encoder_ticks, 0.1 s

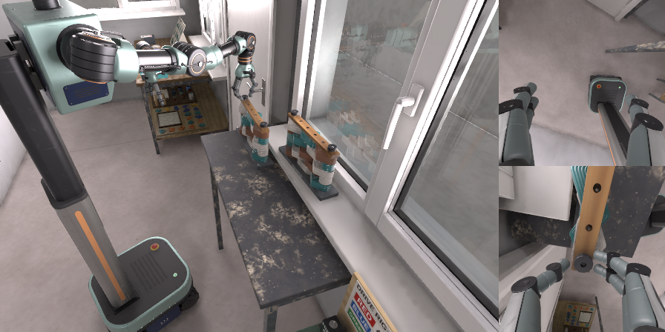R joints 68 -15 24 -6 -93 -157, 680 -79 203, 0 0 -100, -98 17 0, 34, tips 0 -27 146, 12 25 147, -12 25 147. L joints 5 23 112 25 -115 99, 424 327 123, 0 0 -100, 0 -100 0, 126, tips 0 75 145, 12 -74 147, -12 -74 147. Torso joints 892. Base. Camera -112 -1030 782, 51 59 -62, 76 -65 0
2821,1880,2325,1985,991,267,34,0,-27,146,12,25,147,-12,25,147,2104,2307,3324,2335,740,3177,126,0,75,145,12,-74,147,-12,-74,147,892,0,0,2048

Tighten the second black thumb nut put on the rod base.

2812,1879,2340,1983,987,229,35,0,-27,146,12,24,147,-12,25,147,2104,2307,3323,2335,740,3177,126,0,75,145,12,-74,147,-12,-74,147,892,0,0,2048
